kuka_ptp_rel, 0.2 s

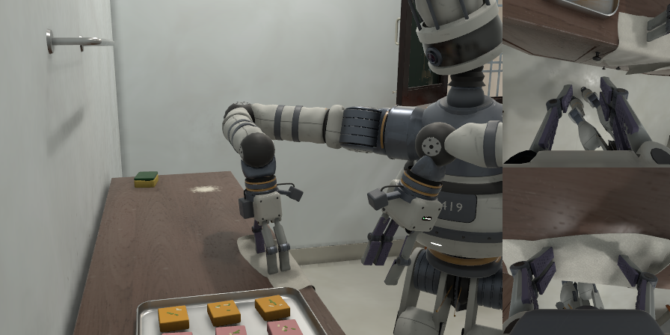R joints 122 79 70 127 -84 -85 85, 288 -308 811, -7 7 -100, -62 -79 -1, 100. L joints 116 20 85 113 -83 -66 -122, 324 -51 867, 3 -32 -95, -57 -78 25, 45. Torso joints 416. Camera 1150 228 1238, -81 -54 -23, -55 83 -1

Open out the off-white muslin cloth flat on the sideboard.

R: PTP_REL {A1 0.12, A2 0.00, A3 -0.05, A4 -0.58, A5 -0.56, A6 -0.09, A7 0.52}
R: GRIP(99.7)
